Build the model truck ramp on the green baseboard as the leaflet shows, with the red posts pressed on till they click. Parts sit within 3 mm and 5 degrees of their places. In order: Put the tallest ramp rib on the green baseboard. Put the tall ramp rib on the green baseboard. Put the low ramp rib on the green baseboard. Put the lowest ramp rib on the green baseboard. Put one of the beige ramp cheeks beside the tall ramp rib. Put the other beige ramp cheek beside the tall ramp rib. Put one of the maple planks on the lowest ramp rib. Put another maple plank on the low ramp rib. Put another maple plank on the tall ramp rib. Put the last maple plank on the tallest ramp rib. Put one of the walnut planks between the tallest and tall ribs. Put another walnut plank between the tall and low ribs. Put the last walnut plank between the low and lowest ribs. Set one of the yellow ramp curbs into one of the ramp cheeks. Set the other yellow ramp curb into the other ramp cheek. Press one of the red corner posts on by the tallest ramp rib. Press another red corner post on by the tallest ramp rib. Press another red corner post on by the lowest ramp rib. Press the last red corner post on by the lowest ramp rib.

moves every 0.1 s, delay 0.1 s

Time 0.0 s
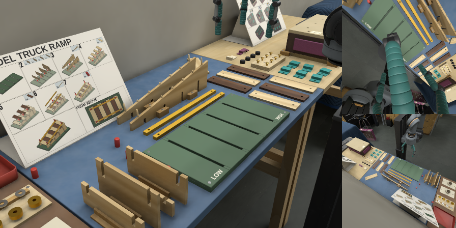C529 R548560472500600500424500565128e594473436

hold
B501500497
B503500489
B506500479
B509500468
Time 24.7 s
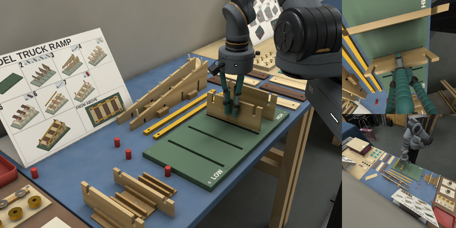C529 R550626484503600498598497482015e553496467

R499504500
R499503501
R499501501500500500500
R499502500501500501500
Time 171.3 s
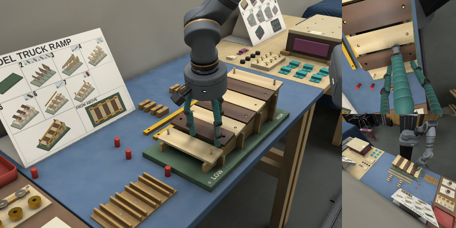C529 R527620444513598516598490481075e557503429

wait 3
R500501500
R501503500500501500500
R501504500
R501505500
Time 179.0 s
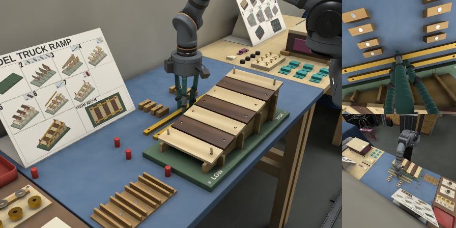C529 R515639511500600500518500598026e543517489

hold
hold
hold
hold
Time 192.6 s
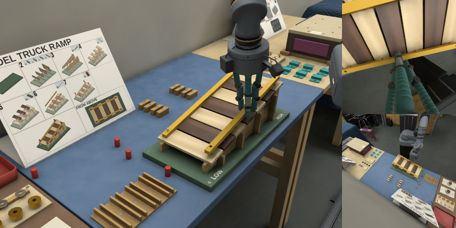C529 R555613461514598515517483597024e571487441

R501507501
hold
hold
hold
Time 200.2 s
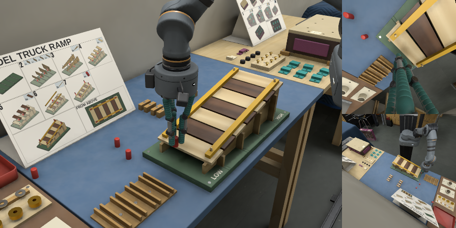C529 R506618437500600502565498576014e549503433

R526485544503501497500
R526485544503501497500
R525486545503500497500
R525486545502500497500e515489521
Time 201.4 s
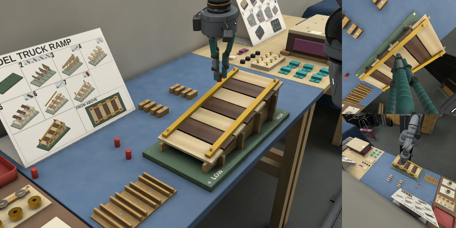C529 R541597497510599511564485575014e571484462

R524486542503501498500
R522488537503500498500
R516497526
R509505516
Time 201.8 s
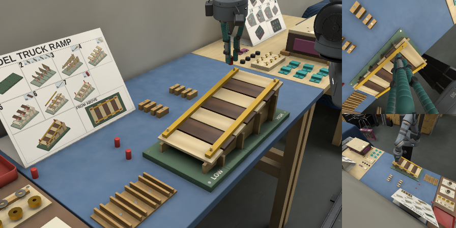C529 R551592512512598514564481574014e574483467

R504505507
R501502502
hold
hold
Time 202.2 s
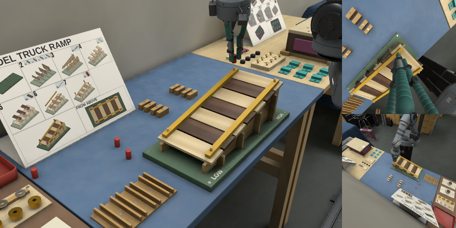C529 R554593517513598515564480574014e574483470

hold
hold
hold
R501506501
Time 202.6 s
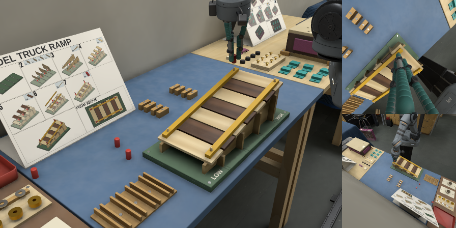C529 R553593517513598515564480574014e574483470

R502512503500501499500
R502512503
R501509502500500500500
R501507500
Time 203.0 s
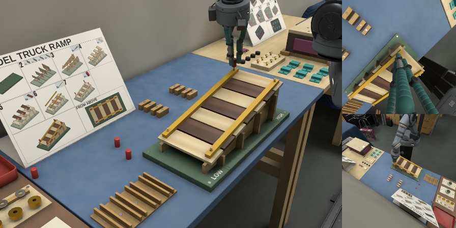C529 R554598518514598514565480574014e573485472

R501507500
R501507501
R501508501
R500506500
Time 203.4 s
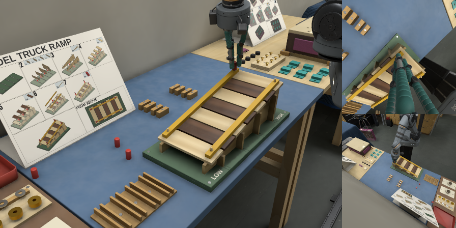C529 R555601518514598515565480574014e572487474

hold
hold
hold
hold
hold
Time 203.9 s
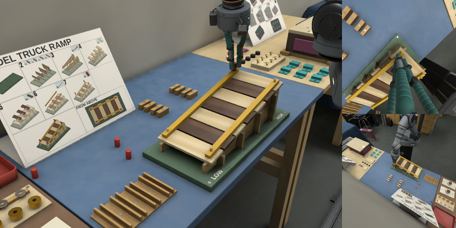C529 R555601518513598515565480574014e572487474

hold
R500500499
R499499499
R499497499
hold
R499497499
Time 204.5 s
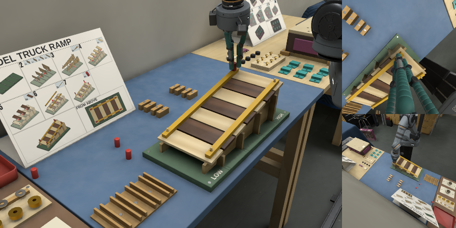C529 R555601518514598514565480574014e572487474

hold
hold
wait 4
R500501499
R500502500
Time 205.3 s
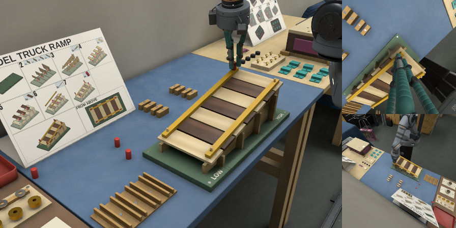C529 R554600518514598515565480574014e572486474

hold
hold
hold
R500500499500500500518
hold
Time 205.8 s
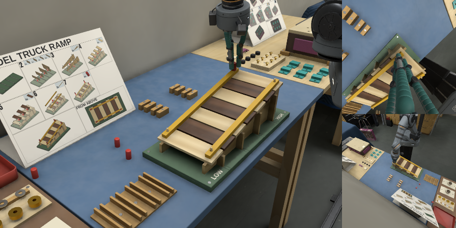C529 R555601518514598515565480574014e572487474

hold
hold
hold
hold
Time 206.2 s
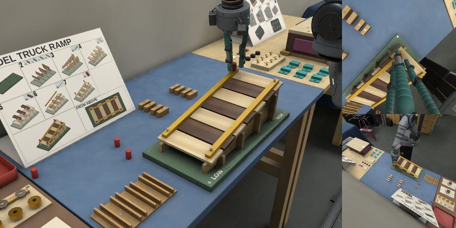C529 R554601518514598515565480574032e572487474

R499491499
R498476497
R497470497
R499475498
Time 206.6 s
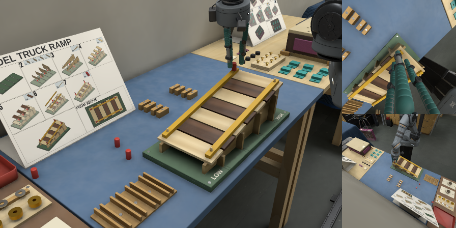C529 R554594517514598515565480574032e574483470

R499485499
R500494500
hold
hold
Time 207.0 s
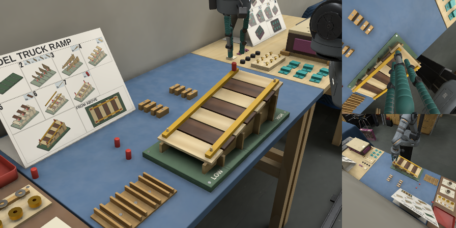C529 R553588517514598515565480574032e576482469

hold
B500502500
B503507500
B506515500
B509525500
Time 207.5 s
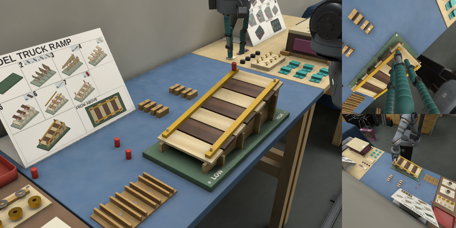C529 R552588516514598514565480574032e575482468

B512533500
B514540500
B517546500
B519552499
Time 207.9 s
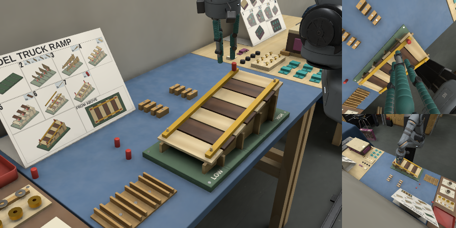C529 R540588501514598514565480574032e562482452

B521557499
B522560500
B523563500
B524564500
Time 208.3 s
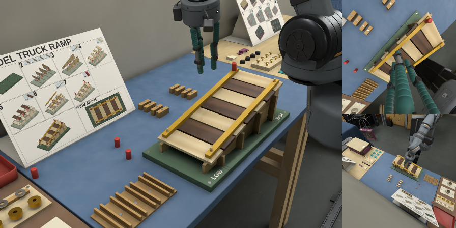C529 R522588479514598514565480574032e544482431

B523564500
B523563500
B523562499
B521559499
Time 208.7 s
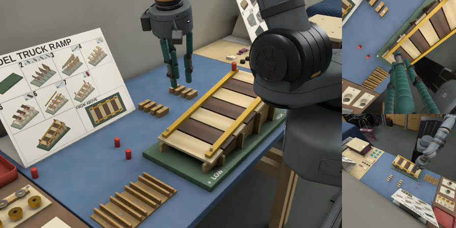C529 R503588456514598514565480574032e525482408

B520555500
B518550500
B516543500
B514537500
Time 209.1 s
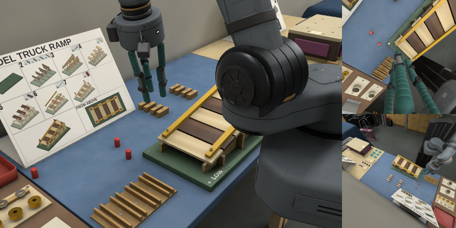C529 R489588440514598515565480573032e513482394

B510530500
B508522500
B505513500
B502505500
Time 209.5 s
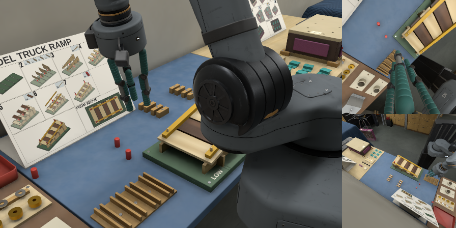C529 R481588430514598515565480573032e503482383

hold
hold
hold
hold
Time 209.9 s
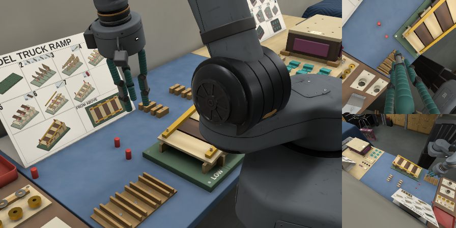C529 R481588430514598514565480573032e503482382

hold
hold
hold
hold
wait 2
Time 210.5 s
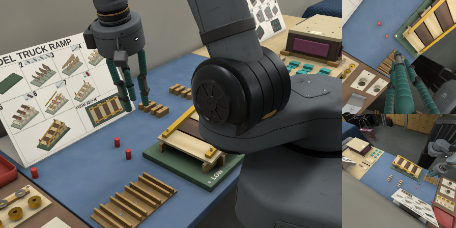C529 R481588430514598514565480573032e503482382

R497515507498500502505
R493531513496500503500
R490540518495500504500
R489543520495500505497
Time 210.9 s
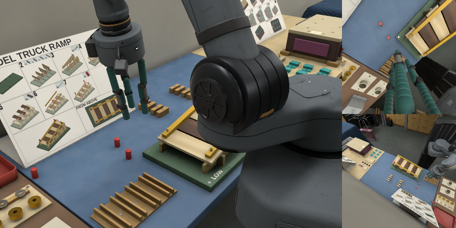C529 R478600434511599509565486574037e498487391

R490544519495500506500
R490543519496499506500
R491540518496499506500
R492536516496500505500
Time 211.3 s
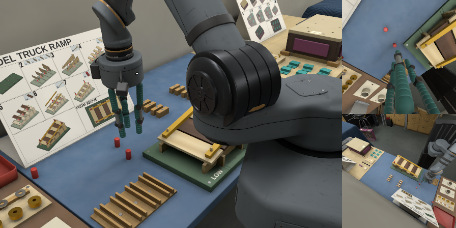C529 R474619442503600502566496575034e492498409

R495528510498500504500
R498519505
R499509501
hold
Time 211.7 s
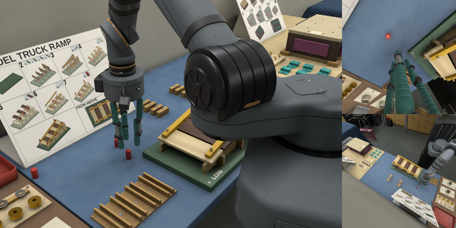C529 R473628445500600500566500575034e491505415

R500500500
hold
hold
hold
hold
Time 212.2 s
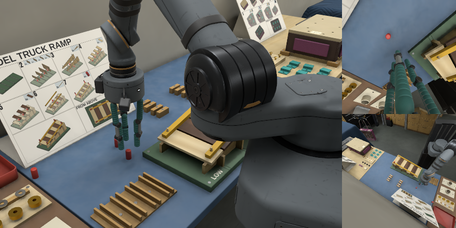C529 R473628445500600500566500575034e491505415

hold
R499506501
R499511502
R499512502
R499510501
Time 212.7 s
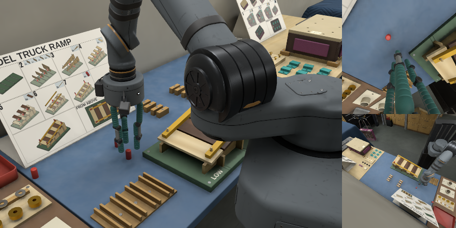C529 R473631446500600500566500575034e490508417

R500510500
R500510500
R500510500
R500509500
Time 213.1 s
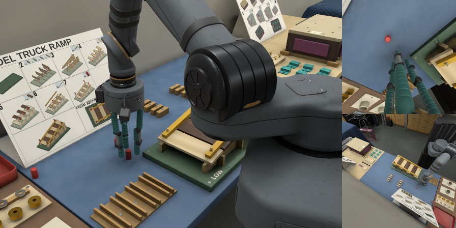C529 R472635446500600500566500575034e489510418

hold
R500501500
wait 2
R500500500500500500466
hold
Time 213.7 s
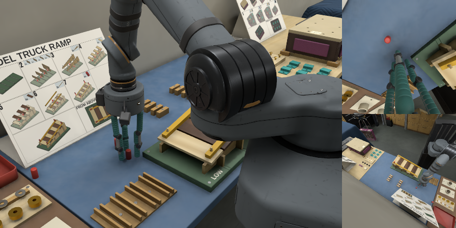C529 R472637446500600500566500575034e489512419

hold
hold
hold
hold
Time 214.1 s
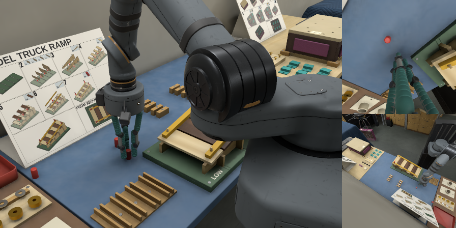C529 R472637446500600500566500575015e489512419

hold
hold
hold
hold
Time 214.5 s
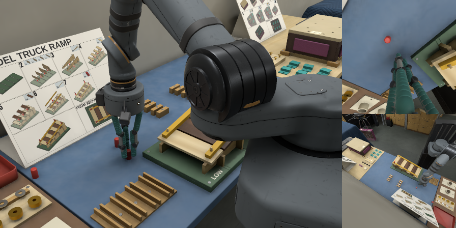C529 R472637446500600500566500575014e489512419

R500495500
R500486500
R500481500
R500484500
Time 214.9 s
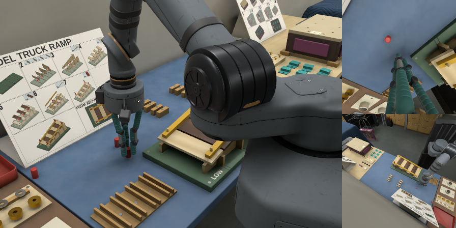C529 R472633446500600500566500575014e490508417

R500491500
R500497500
hold
hold
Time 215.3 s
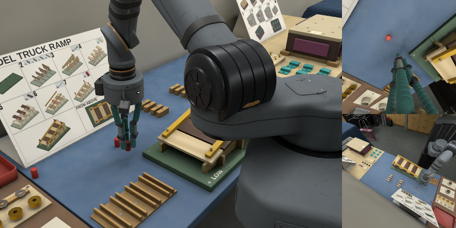C529 R472630446500600500566500575014e490506416

R504482502
R511465504
R525463510501500499500e521477491
R537471516501500498500
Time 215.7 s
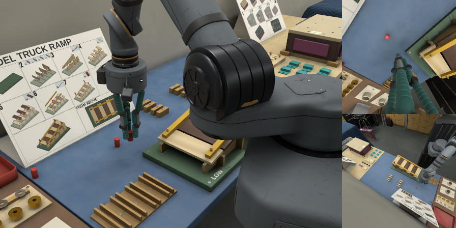C529 R476620447500600501566499575014e493501414

R544480520501500498500
R547487522501500497500
R548489522501501497500
R548488521502501497500
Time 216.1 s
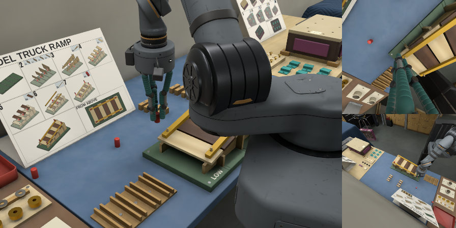C529 R495611456502600503566496575014e505494414

R548488521502500498500
R548488522502500498500
R548488522502500497500
R548488522502500497500
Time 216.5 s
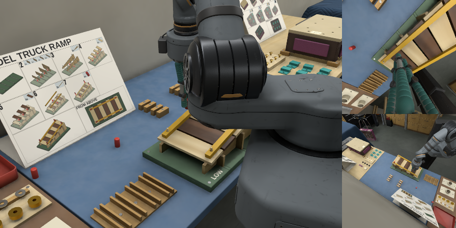C529 R517606465505600506566493575014e516490418

R547488522502500498500
R547489521502500498500
R548488522502500498500
R548488522502501498500
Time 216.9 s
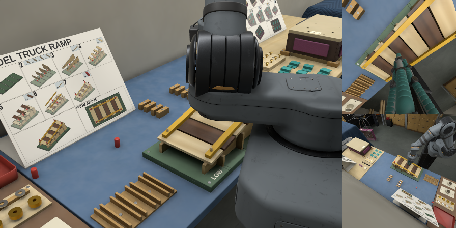C529 R540600475508599509565488575014e528488423

R548488522502501497500
R547488522502500497500
R547488521502500498500
R547489522502500498500
